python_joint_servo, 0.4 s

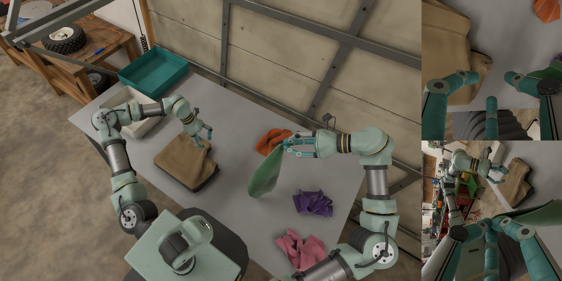R joints 106 33 -72 68 -67 104 -76, 510 -64 1286, -22 84 -50, -4 -52 -85, 1, tips 0 -7 148, 6 5 147, -9 5 149. L joints 122 63 -121 105 -84 75 -22, 486 290 1024, 15 -40 -91, 79 -50 35, 42, tips 0 29 146, 25 -15 147, -25 -15 147. Torso joints 348. Base. Camera 1 -114 1959, 45 33 -83, 59 -81 0
right.servo_j([1.845, 0.571, -1.251, 1.195, -1.178, 1.823, -1.324])
right.gripper.move(0.001)
right.move_thumb(0.000, -0.007, 0.148)
right.move_index(0.006, 0.005, 0.147)
right.move_middle(-0.009, 0.005, 0.149)
left.servo_j([2.127, 1.097, -2.104, 1.833, -1.460, 1.312, -0.391])
left.gripper.move(0.042)
left.move_thumb(0.000, 0.029, 0.146)
left.move_index(0.025, -0.015, 0.147)
left.move_middle(-0.025, -0.015, 0.147)
torso.move(0.348)
base.move(0.000, 0.000, 0.000)

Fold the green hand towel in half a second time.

right.servo_j([1.799, 0.671, -1.259, 1.327, -1.193, 1.813, -1.328])
right.gripper.move(0.000)
right.move_thumb(0.000, 0.005, 0.142)
right.move_index(-0.005, -0.003, 0.140)
right.move_middle(0.009, -0.005, 0.138)
left.move_thumb(0.000, 0.030, 0.147)
